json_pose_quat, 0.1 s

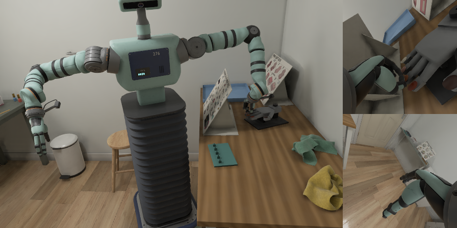R 285 -478 223, 0 0 -100, 100 0 0, 81, tips 13 -10 103, 18 89 104, 3 90 105. L 112 519 81, 0 0 -100, 100 0 0, 0, tips 15 -33 91, 16 -43 92, 5 -37 62. Base. Camera 1165 -184 676, -88 21 -42, 27 96 -8
{"right": {"position": [0.285, -0.478, 0.223], "rotation": [0.001, -0.707, -0.707, 0.000], "gripper": 0.081, "thumb": [0.013, -0.010, 0.103], "index": [0.018, 0.089, 0.104], "middle": [0.003, 0.090, 0.105]}, "left": {"position": [0.112, 0.519, 0.081], "rotation": [0.002, 0.706, 0.708, -0.001], "gripper": 0.000, "thumb": [0.015, -0.033, 0.091], "index": [0.016, -0.043, 0.092], "middle": [0.005, -0.037, 0.062]}, "base": [0.000, 0.000, 0.000]}

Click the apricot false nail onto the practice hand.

{"right": {"middle": [0.003, 0.089, 0.105]}, "left": {"position": [0.111, 0.519, 0.075], "thumb": [0.015, -0.034, 0.090], "index": [0.016, -0.041, 0.091], "middle": [0.006, -0.037, 0.062]}}
